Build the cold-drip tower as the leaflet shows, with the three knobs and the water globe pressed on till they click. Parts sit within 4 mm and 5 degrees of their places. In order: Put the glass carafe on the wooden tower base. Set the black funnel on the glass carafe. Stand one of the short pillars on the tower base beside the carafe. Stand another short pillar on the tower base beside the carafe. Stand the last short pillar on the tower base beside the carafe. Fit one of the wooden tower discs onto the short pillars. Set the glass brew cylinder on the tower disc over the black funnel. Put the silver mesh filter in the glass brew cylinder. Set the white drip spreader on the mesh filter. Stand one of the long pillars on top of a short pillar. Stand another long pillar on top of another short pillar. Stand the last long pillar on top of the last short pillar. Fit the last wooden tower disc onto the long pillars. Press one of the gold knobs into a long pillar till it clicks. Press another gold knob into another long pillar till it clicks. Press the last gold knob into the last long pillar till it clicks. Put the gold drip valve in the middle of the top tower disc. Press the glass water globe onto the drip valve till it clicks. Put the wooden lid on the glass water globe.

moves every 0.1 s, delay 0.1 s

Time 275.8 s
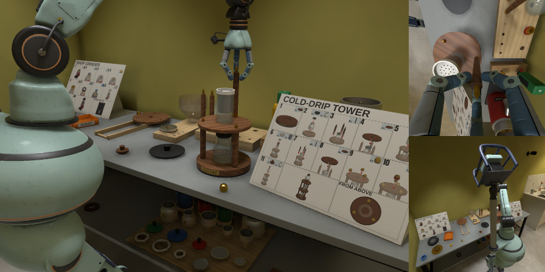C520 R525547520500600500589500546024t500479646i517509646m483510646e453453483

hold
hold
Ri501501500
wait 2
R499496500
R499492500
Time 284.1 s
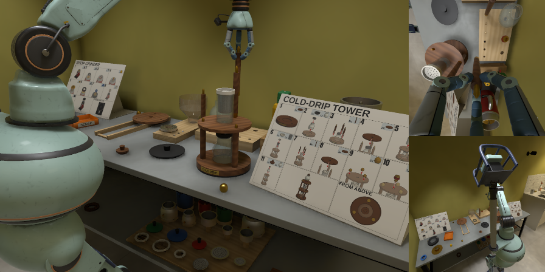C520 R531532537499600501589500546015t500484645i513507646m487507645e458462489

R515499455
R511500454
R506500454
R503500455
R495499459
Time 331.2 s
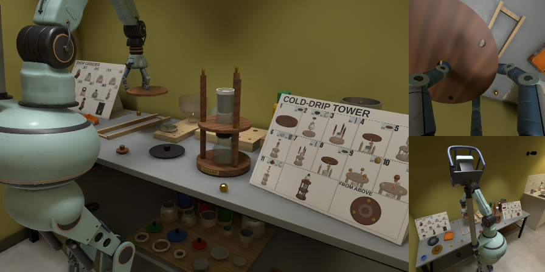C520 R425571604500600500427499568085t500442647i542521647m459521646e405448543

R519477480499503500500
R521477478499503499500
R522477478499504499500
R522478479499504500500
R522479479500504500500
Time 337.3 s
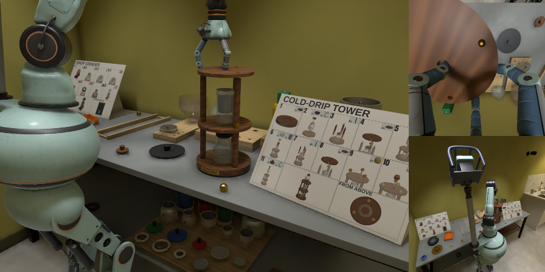C520 R507540519500600499455501589084t500442646i541521647m459520646e429441507

R500504499
R500504499
R500503500
R500503500
hold
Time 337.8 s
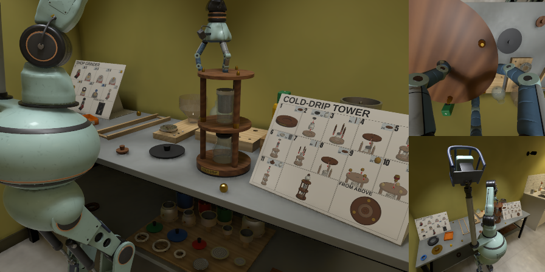C520 R507542519500600499454501589084t500442646i541521647m459520646e430442507

R500500500
hold
R500500500
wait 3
R500500499t500516499i492492498m508492498
R501500498t500506500i498496499m503496499
Rt500499500i501500500m499500500
Rt500497500i503501500m497501500
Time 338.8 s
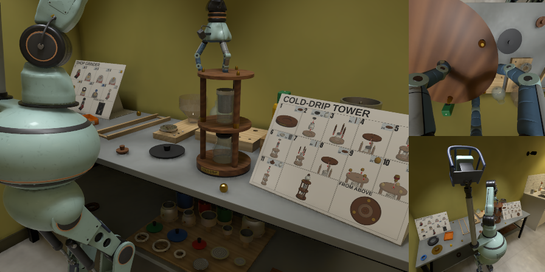C520 R507542519500600499454501589084t500442646i541522646m459521646e430442507

Rt500495500i504502500m496502500
Rt500493500i512508500m488508500
Rt500495500i510507500m490508500
Rt500502500i506505500m494506500
Rm499502500
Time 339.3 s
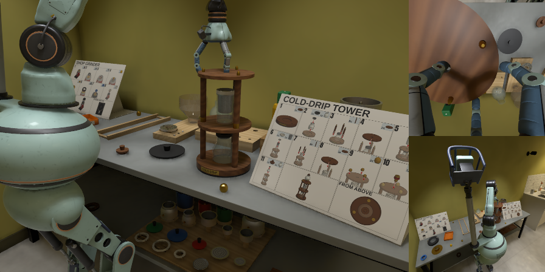C520 R508542519500600499455501589105t500435646i551528647m449528646e430442507

hold
Rt500503500
R500499500
R500497501
R499494501
R499492501
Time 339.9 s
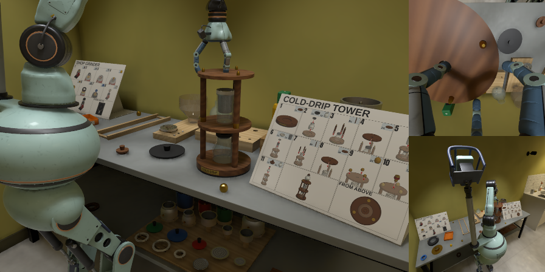C520 R508541519500600499455501589104t500440646i552529647m448530646e429442507

R500491501
R500489501
R500487501
R500486500
R500487500
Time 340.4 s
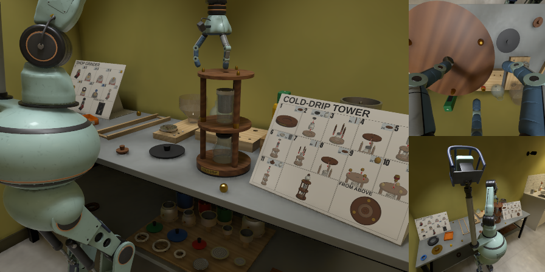C520 R507535519500600499455501589104t500440646i552530647m448530646e427441507

R500488499
R501492500
hold
hold
hold
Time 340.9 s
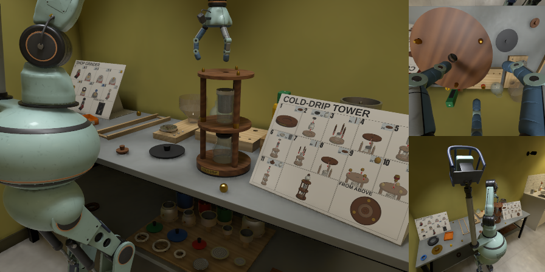C520 R507530519500600499455501589104t500440646i552530647m448530646e426440506

R496500504
R492500509501499500500i499500500m502500500
R487499515501498500500t500505500i493497500m507497500
R483499520500496500500t500503500i497499500m503499500
R479498525500495500500t500505500i493496500m507496500
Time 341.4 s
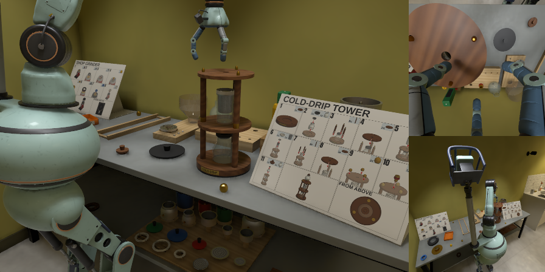C520 R503530524500600500453500588098t500443646i549528647m451528646e422438508

R476498530500494500500t500502500i499499500m501499500
R472499533500493500500t500503500i493496500m507496500
R470500535500492501500i499499500m501499500
R470499536500491501500t500499500m501499500
R471499536501490501500t500505500i493496499m507496499
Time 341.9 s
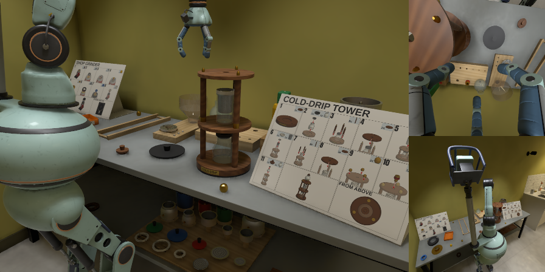C520 R490530539501600499443501582087t500446646i544525647m457525646e414436510

R470499537501489501500t500504500i498499500m502499500
R470498538501489500500t500505500i496498500m503498500
R470499538501489500500t500505500
R470502538500488501500t500503500i495497500m505497500
R471505538500488501500t500504500i497498500m504498500
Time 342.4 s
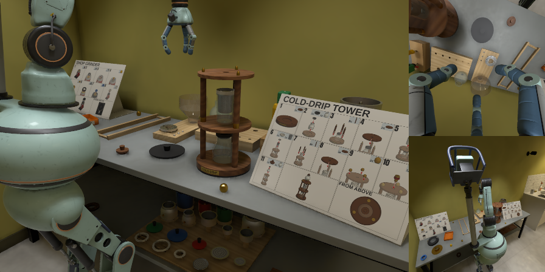C520 R472529562501600499426501567077t500453646i540523647m460523646e407434514

R472508538501488501500t500505500i496498500m504498500
R473512538501488501500t500505500i497498500m503498500
R474514538501488501500t500505500i496498500m504498500
R477516536501488500500t500505500i496498500m504498500
R478519536501487500500t500505500i496498500m504498500
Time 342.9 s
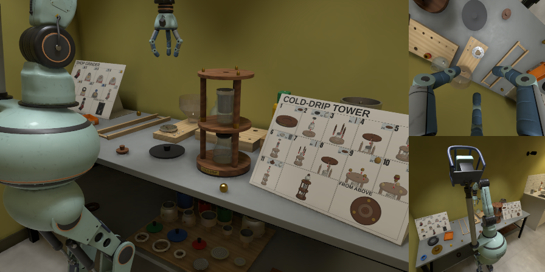C520 R457535583500600499413500548064t500459646i534520647m466520646e407437522

R479520536501488501500t500505500i496497500m504498500
R478521537501489501500t500505500i496497500m504498500
R478521536501489500500t500505500i496498500m504498500
R477521536501489500500t500502500
R477520537501490500500t500507498i490495497m509495497
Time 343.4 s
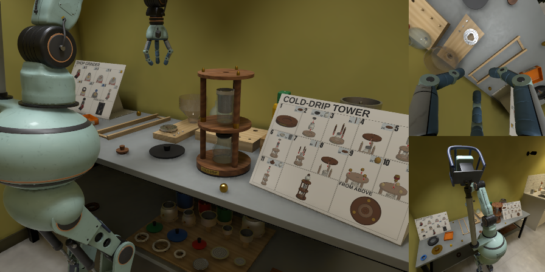C520 R445546602500600499404500528050t500467646i528516647m472517646e408444536

R477520538500490500500t500502500i498499500m502499500
R477519538500491500500t500506499i493496498m506496498
R477520538501492501500t500500501i502501501m499500501
R478520538501492501500t500504499i494496498m505497499
R478520539501493500500t500499501i503501502m498501502
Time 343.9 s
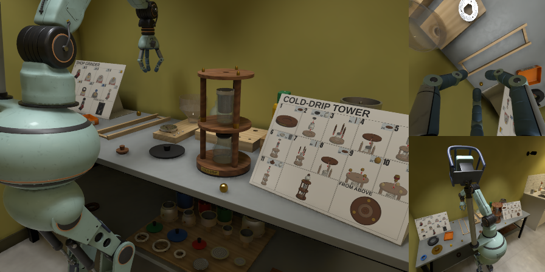C520 R433556621500600499401500512037t500472646i522513645m477513645e407453549

R477519538501496500500
R477519536501498500500t500498501
R478521536i502501500
R479523535501499500500
R480526535
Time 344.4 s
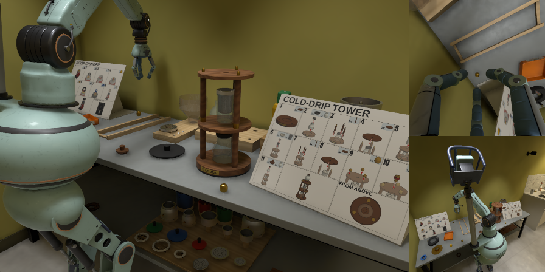C520 R419568643500600499400500505041t500471647i525514647m476514647e403472567

R480528532
R482532527
R486534521
R491535516
R494534513
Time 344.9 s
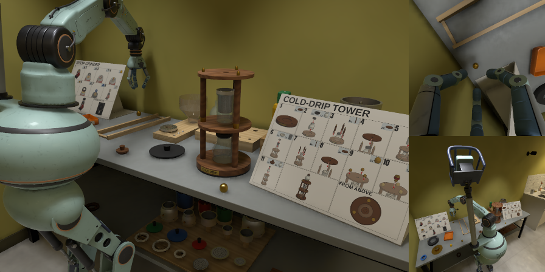C520 R410585658500600499400500504041t500471647i525514647m476514647e399494578

R497531509
R498528506
R499525503
R500522501
R500518500
